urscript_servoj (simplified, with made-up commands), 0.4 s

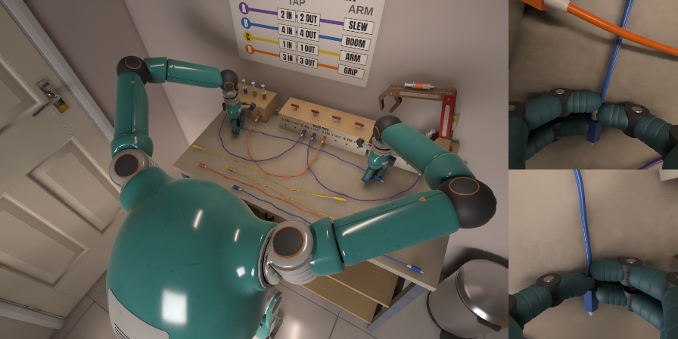R joints 123 82 -102 103 98 -69 62, 534 -304 2, 7 -2 -100, 95 -29 7, 2, tips 0 -12 128, 12 6 129, -12 9 131. L joints 133 70 -114 100 108 -65 71, 533 236 1, 0 0 -100, -93 -38 0, 0, tips 0 11 129, 12 -3 128, -12 -10 129. Torso joints 366. Base. Camera -105 -336 826, 47 39 -79, 51 -85 -12
right: servoj([2.1407, 1.4267, -1.7883, 1.8025, 1.7058, -1.2112, 1.0815])
right: rq_move(250)
right: set_thumb([0.000, -0.012, 0.128])
right: set_index([0.012, 0.006, 0.129])
right: set_middle([-0.012, 0.009, 0.131])
left: servoj([2.3176, 1.2285, -1.9980, 1.7500, 1.8785, -1.1393, 1.2391])
left: rq_move(254)
left: set_thumb([0.000, 0.011, 0.129])
left: set_index([0.012, -0.003, 0.128])
left: set_middle([-0.012, -0.010, 0.129])
set_torso([0.366])
set_base([0.000, 0.000, 0.0000])

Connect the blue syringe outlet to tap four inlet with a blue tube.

right: servoj([2.2390, 1.4421, -1.7765, 1.8513, 1.7624, -1.2880, 0.9425])
right: rq_move(255)
right: set_thumb([0.000, -0.008, 0.127])
right: set_index([0.012, 0.004, 0.129])
right: set_middle([-0.012, 0.005, 0.130])
left: servoj([2.3814, 1.2884, -1.9497, 1.7763, 1.9065, -1.2444, 1.0152])
left: rq_move(255)
left: set_thumb([0.000, -0.004, 0.119])
left: set_index([0.012, 0.005, 0.123])
left: set_middle([-0.012, 0.004, 0.122])
